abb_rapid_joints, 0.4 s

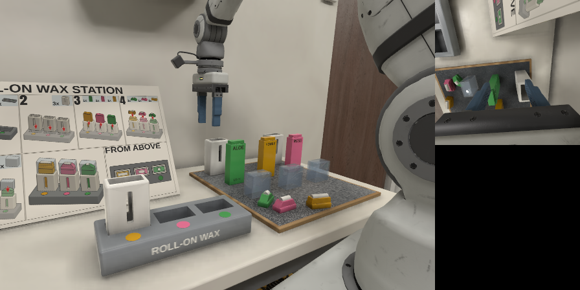R joints 12 25 98 0 57 -95, 583 -112 180, 0 0 -100, 99 -13 0, 66. Torso joints 480. Camera 27 303 261, 76 -61 -21, -62 -78 3
MoveAbsJ [12.1,25.4,97.9,0.1,57.0,-95.0], vmax, fine, tool0;
g_MoveTo 65.7;
Set_torso [479.6];

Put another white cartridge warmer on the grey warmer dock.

MoveAbsJ [16.9,31.6,89.2,0.0,59.0,-100.2], vmax, fine, tool0;
